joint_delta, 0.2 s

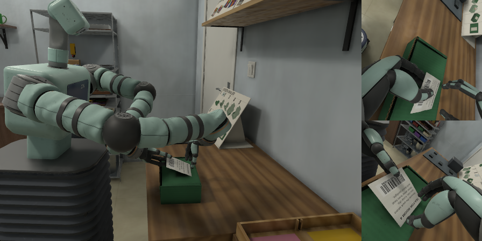R joints 77 41 -63 66 148 -97 -35, 525 -101 908, -21 -1 -98, -21 98 4, 44, tips 12 11 104, 18 68 106, 4 68 105. L joints 98 -5 -95 82 108 -144 -35, 447 -92 914, 98 6 -17, 17 -63 76, 17, tips 13 -25 104, 17 -54 105, 3 -54 106. Torso joints 230. Camera 490 -896 1276, 0 96 -27, 100 1 2

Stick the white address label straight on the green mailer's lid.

R500500500500500500500499t500500500i500500500m500500500 L488499505487478506486501t500501500i500500500m500500500
